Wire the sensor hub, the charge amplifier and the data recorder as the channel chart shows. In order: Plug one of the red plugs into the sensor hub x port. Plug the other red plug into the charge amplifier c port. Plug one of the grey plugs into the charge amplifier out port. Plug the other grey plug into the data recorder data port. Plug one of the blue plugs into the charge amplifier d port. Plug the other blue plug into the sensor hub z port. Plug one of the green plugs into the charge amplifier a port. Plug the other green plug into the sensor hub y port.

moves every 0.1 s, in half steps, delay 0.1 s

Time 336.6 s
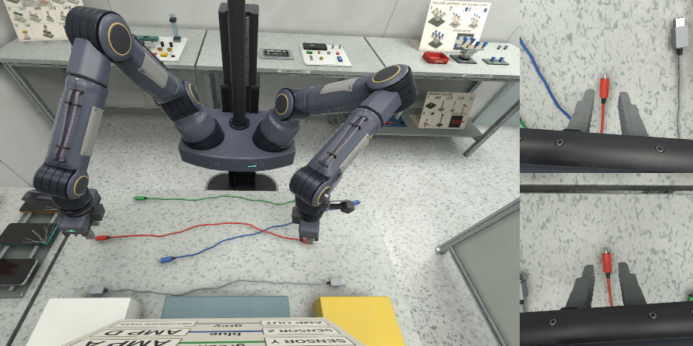C551 R387659318479598498488500599028e417553379 L541659319521598496481500402028e579573375

hold
hold
L501496503
R501498503
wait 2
R499500502 L499502502
R499514502 L501514504
R501530503 L503532505500498500500e506520487
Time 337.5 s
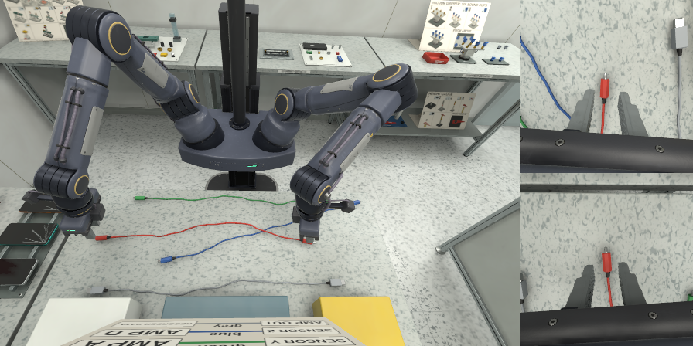C551 R387659318479598498488500599028e417553379 L541659319521598496481500402028e579573375

R501546503 L503548503500496500500e508530482
R501554503 L501556503
R501546503 L501548504499498502500
R501532503498502499500 L499532504
R501514503 L501514503
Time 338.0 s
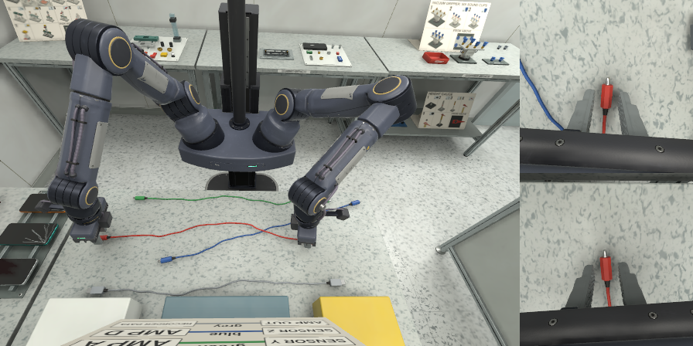C551 R387670318479598498488499599028e417557373 L542670320520598496483500402028e580579372

R499504502 L499504502
hold
R500498500500500500471 L500500500500500500471
hold
hold
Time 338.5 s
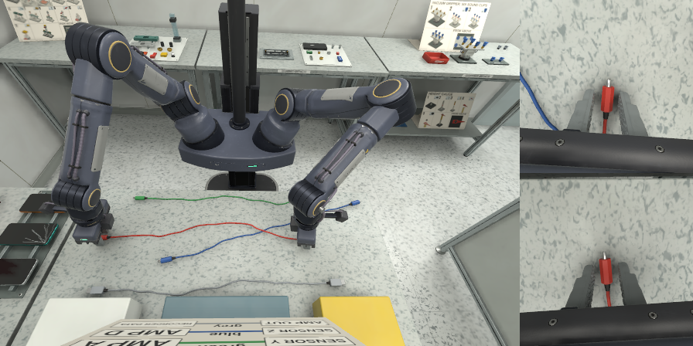C551 R387672318479598497489500599028e417558372 L542672320520598497483500401029e581580371

hold
hold
hold
hold
hold
hold
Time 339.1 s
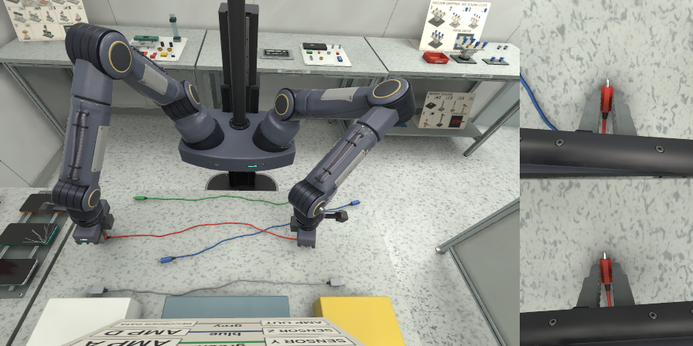C551 R387672318479598497489500599013e417558372 L542672320520598496483500401013e581580371

hold
R506478500500490500500 L504480499500510500500
R518456496500478500500 L511460493500520500500
R549438487500466500500 L525444481500530500500
R579438480500460500500 L538444469500538500500e517492525
R604458472500456500500 L544458462500542500500e521502520
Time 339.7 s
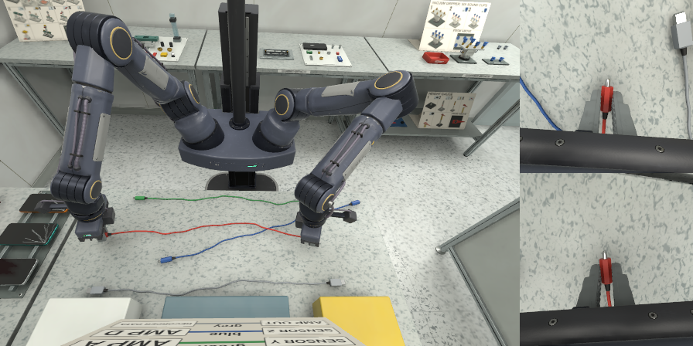C551 R394663316480598494472500596013e418554376 L545664317519598493467500405013e582577374

R618482468500454500500 L544474464500542500500e521510513
R623498468500454500500 L541490467498542499500e520512509
R625500468500454500500 L536496470498542499500e519516506
R627498467501454498500 L535498472498544499500e519518506
R627498469501454498500 L532498473500542500500
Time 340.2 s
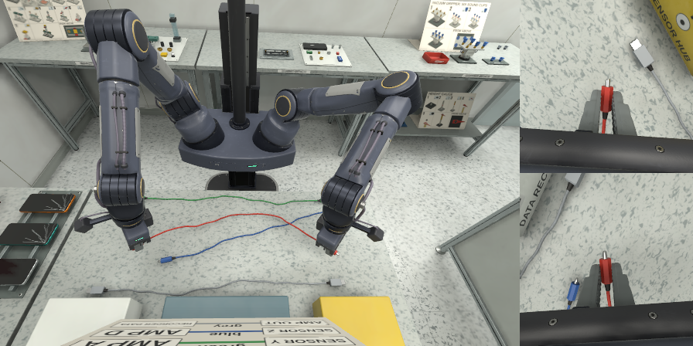C551 R424659308484598487436500577013e426552377 L556660308515598487435500424013e587578378

R625498468500454500500 L532498473500542500500
R625500468498454499500 L532498473500542500500
R627500467498454499500 L534498474498544499500
R627498469499454497500 L532498473498544499500
R627498469501454498500 L532500473501542498500e516530497
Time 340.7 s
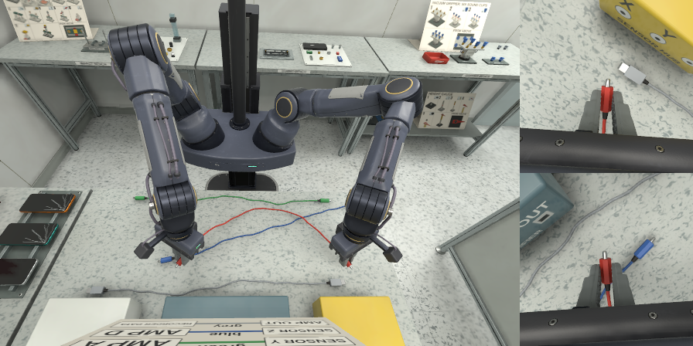C551 R457659299490598481411500545013e437557371 L564660300509598482411500454013e591583380

R622500470500456500500 L530500472501542498500e515534492
R614502469500454500500 L531502470500542500500
R594506471498456499500 L530506468500542500500
R562512472499462497500 L521512469500536500500
R529516476499472497500 L508514475498526499500
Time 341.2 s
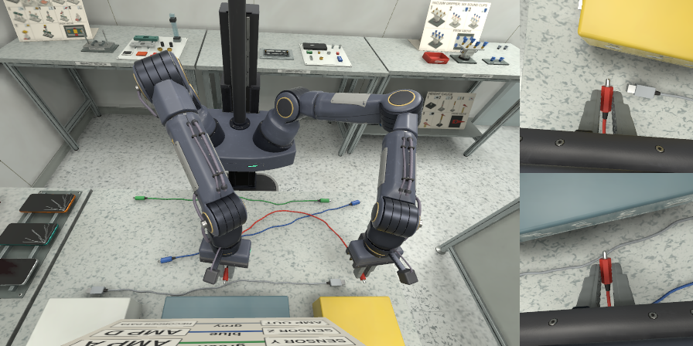C551 R485660290498598479400500508013e448567363 L572661292502598481401500489013e595591378

R507510485501484498500 L502508488498514499500
R499502496 L499500497
hold
R499498502498500499500
hold
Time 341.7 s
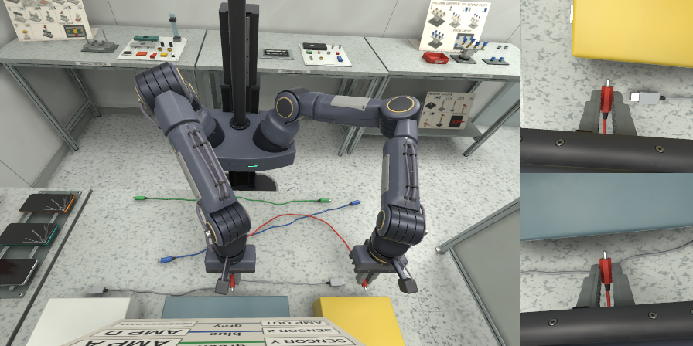C551 R487662288501598480400500498013e449571360 L573663290500598480400500498013e595594376

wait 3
R497498503 L497498501
hold
R497498503
hold
L497496503
hold
R497498497 L497496497500502500500
R498500489499500502500 L498496489
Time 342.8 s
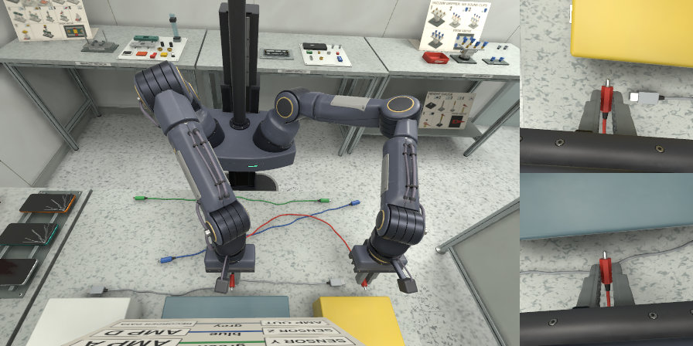C551 R487662288501598479400500498013e449570360 L573663290500598480400500497013e595594376

R498500482 L498496482
R498500480 L498498480
R496498480 L499498478
R498498480 L499498478
R499498478 L498498480
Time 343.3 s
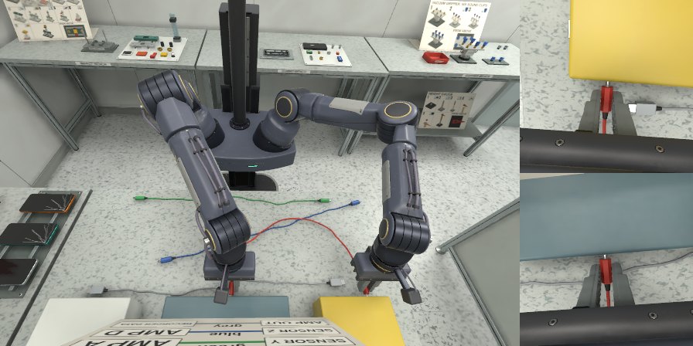C551 R487662283500598479400500498013e450574358 L573662285500598480400500498013e592596373

R498498476 L497496478
R499498478 L497496478e489516482
R498500480
R499500491 L497498490
R497500501 L497498501
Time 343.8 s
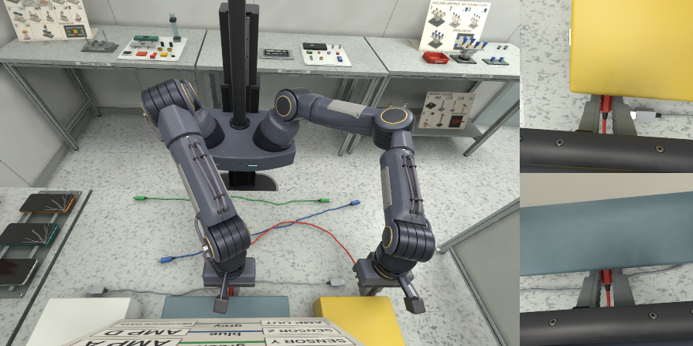C551 R487662280500598481400499498013e451578356 L573662282500598482400500498013e590598369

R498498506 L496496505496500499500
hold
hold
R497498503
hold
R497498503500500500514 L497496503499502502514
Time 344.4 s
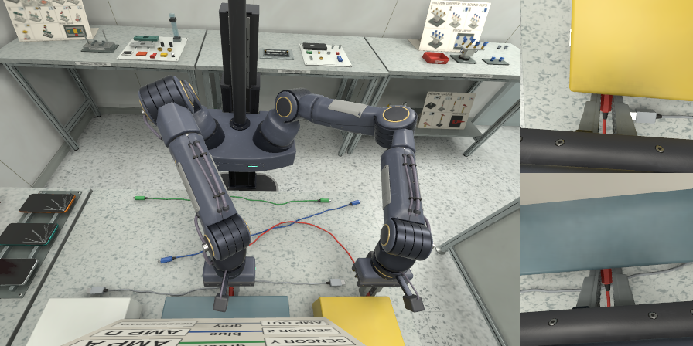C551 R487662280500598479400500498013e450576356 L573663282501598480400501498013e591597370

hold
L497496503500500500500
hold
hold
hold
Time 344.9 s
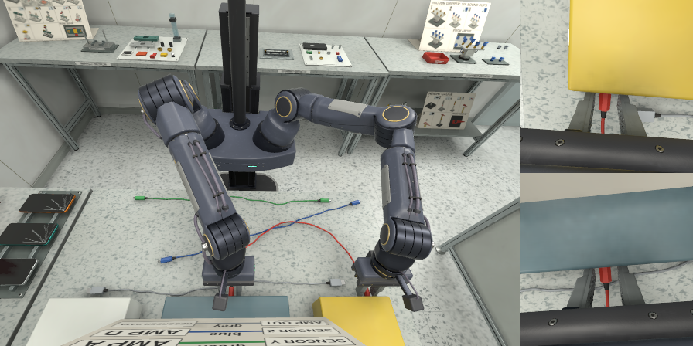C551 R487662281500598479400500498027e450576357 L573662282501598480400500498027e591597370

R496488505500506500500 L499494504500494500500
R492470510502516501500 L499486508500484500500
R470458515503530499500 L496476511502470501500
R430460514503544499500 L493466515502456501500
R394472508503552497500 L487464513502448501500e484476497
R380486504503552497500 L481470513501448503500e484482492
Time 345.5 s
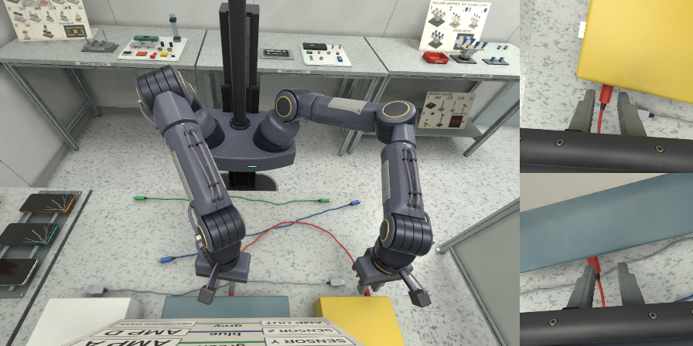C551 R480656283496598481402500517027e448571360 L573658284504598482402500479027e589593371

R379496501503552497500 L480482510503448503500e482488490
R375498502503554499500 L480488508501446503500e480488485
R379498503503552497500 L484496505501446503500e480492485
R380500504503552497500 L485498506501448503500e480496483
R377498503503552497500 L485498506501446503500e482500483
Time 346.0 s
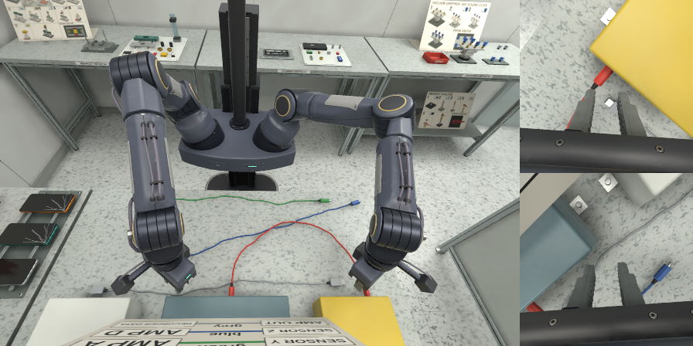C551 R450654283491599486420501560027e436566362 L569654286510599486423499437027e585589369

R375498500501552496500 L480500508501446503500
R378498499501552498500 L473506510501446503500
R380500499501552498500 L465510511501448503500
R384506501501554496500 L462512512501446503500
R392514499499554496500 L466514514499446502500
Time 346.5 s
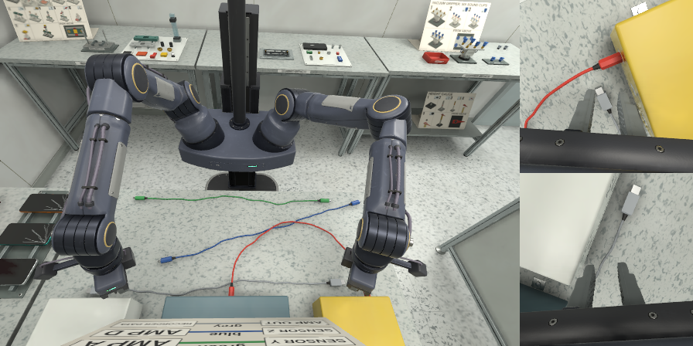C551 R419654283489599492455502589027e426567361 L563655288512599493460498408027e581588366

R418520500499546497500 L473512512499452504500e491506490
R444520502499538497500 L482508509499462504500e494508492
R470512502501526498500 L489506507499474502500e496508492
R487504502
hold
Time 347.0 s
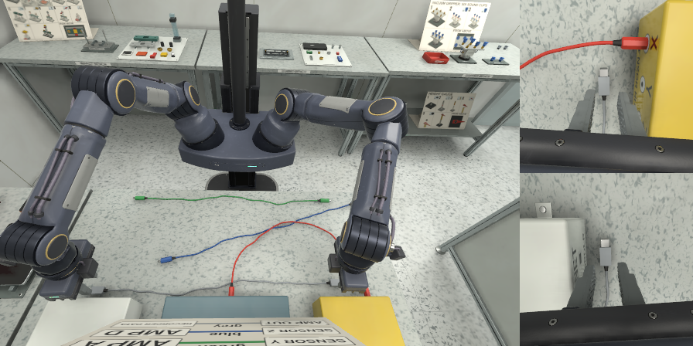C551 R401658283490599496492503600027e419572358 L557658290512599497497498400027e578588364

hold
hold
hold
R501498503
R504498501 L501498503
hold
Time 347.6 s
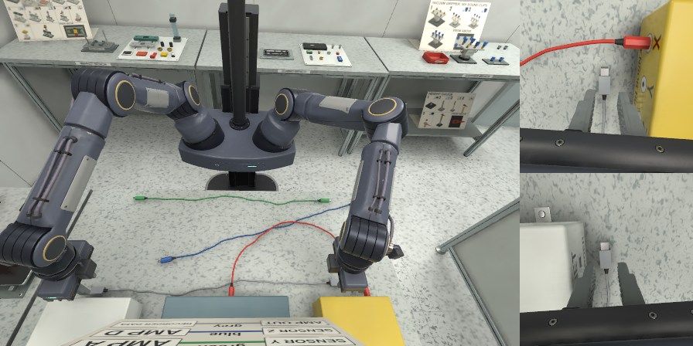C551 R400659283490599497492503600027e419572358 L557659290512599497498498400027e578588364

hold
hold
R499514504498502499500 L501514503500496500500
R499532504 L501530503500492500500
R497550501497504501500 L503550503500490500500
R499554497 L501554503500490500500
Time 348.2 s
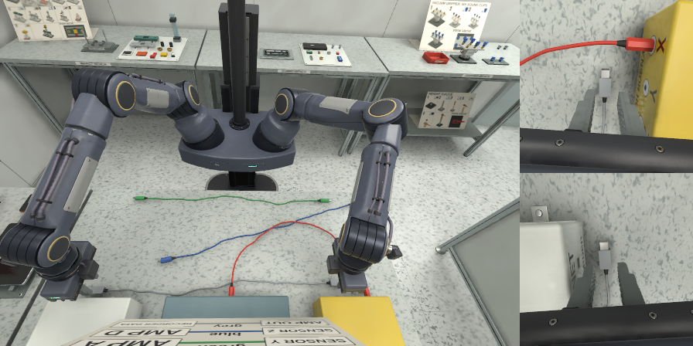C551 R400661283490599496493503600027e419573357 L557661290512599498500498400027e578589363

R499544497 L501546503
R500532500 L501532503
L501514503
R499504502 L499504502
R499498502
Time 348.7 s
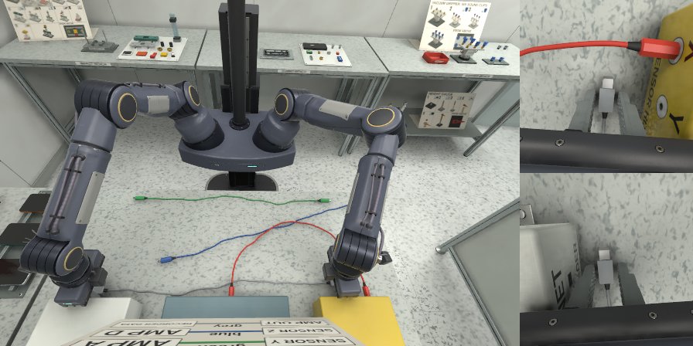C551 R400672283489599496494504600027e419577354 L558672290512599498505498400027e579593362

R499500502500500500473 L499498502498500499473
hold
R499498502
hold
hold
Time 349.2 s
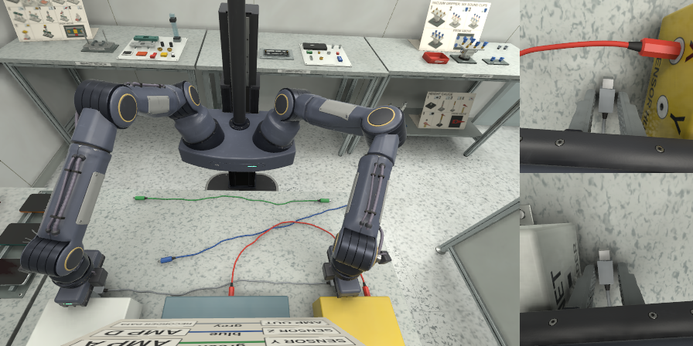C551 R400672283489599495494504600020e419578354 L558672290512599498505497400020e579593362

hold
hold
hold
R501484504500490500500 L499476502500510500500
R500466506500478500500 L496452501500522500500e502488507
R502442511500466500500 L475422500500536500500e494476506
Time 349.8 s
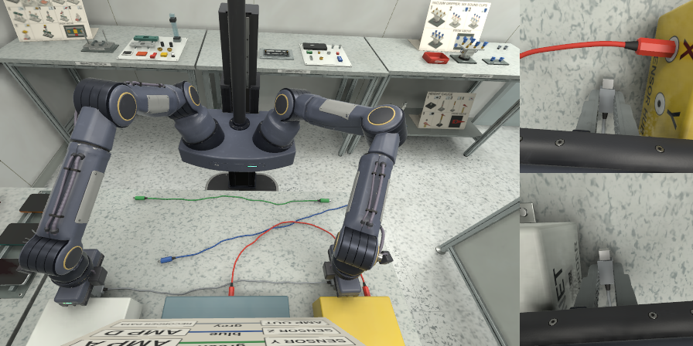C551 R400670283490599495490504599016e419577355 L558669290512599497500497400016e579592362

R508428515500458500500 L449412502502544501500e481472500
R520436517500454500500 L411434501502548501500e465478486
R530450517502452501500 L382468500502550501500e453494471
R533472513502452501500 L365492499500550500500e445506462
R530484510502452501500 L361498499500548500500e439510460
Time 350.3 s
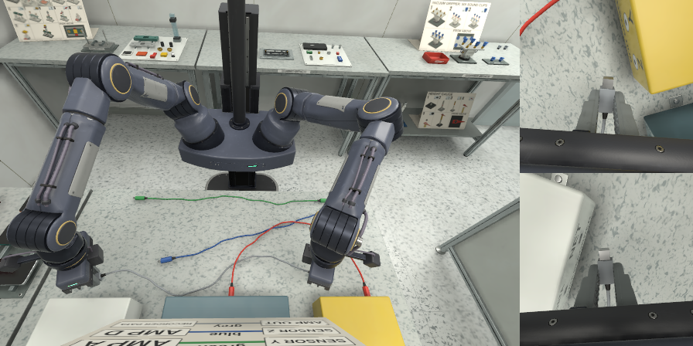C551 R405656286492599492453503588016e417567362 L538655290510599494461498408016e573586361

R523494508500454500500 L362500502500548500500e433514460
R519498506500454500500 L365498501500548500500e429516461
R517500506500452500500 L363498500500550500500e420518462
R517498506500452500500 L365498501498550499500e415518465
R519498506500454500500 L367500501500548500500e409522469
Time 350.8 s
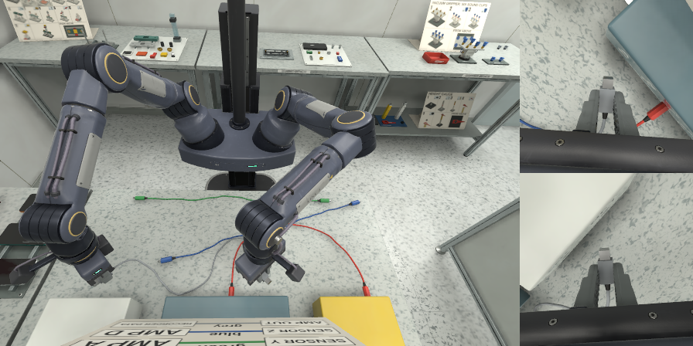C551 R410655287495599490421503561016e415564365 L503655290507599490426499433016e556589352

R521498507500454500500 L365498501500548500500e401526473
R523504506502454501500 L365498501500548500500
R525510502502452501500 L365502501497550501500
R524520498500454500500 L387514496497550501500
R521528494500456500500 L417528489500548500500
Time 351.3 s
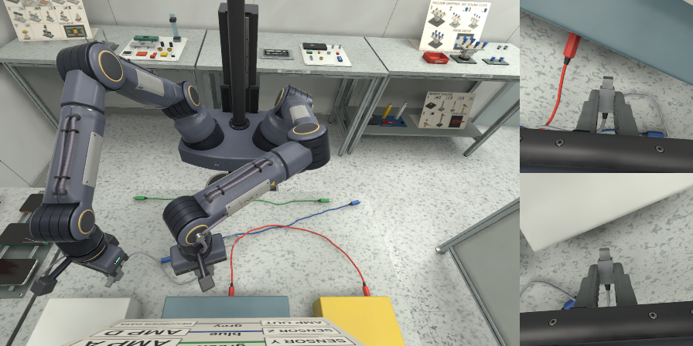C551 R416656288500599489403502524016e413565366 L468655290503599488404499471016e530595346

R515530494499462502500 L452536486500540500500
R507522492499470502500 L481532487497530501500
R503510497498484499500 L498518493497516501500
hold
L501498503
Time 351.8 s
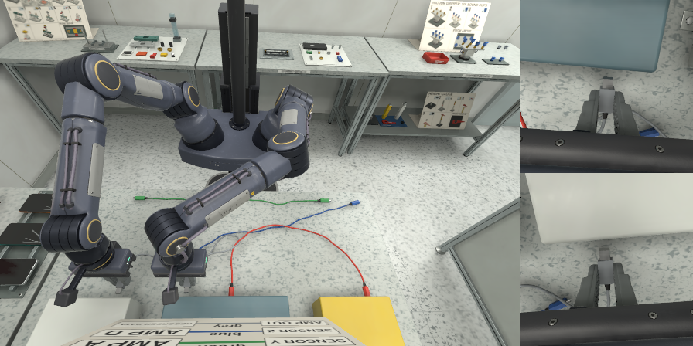C551 R418662286502599489400502498016e411569363 L459662287499599488400499497016e519601345

hold
hold
hold
R504498501
R504498501500498500500 L504498501
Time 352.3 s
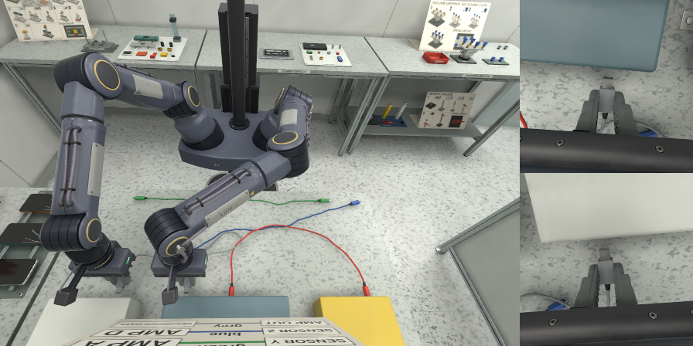C551 R418662286502599489400502498016e411568363 L459662287499599488400499497016e519601345

hold
hold
hold
hold
R500498494499502502500 L502500494498502499500
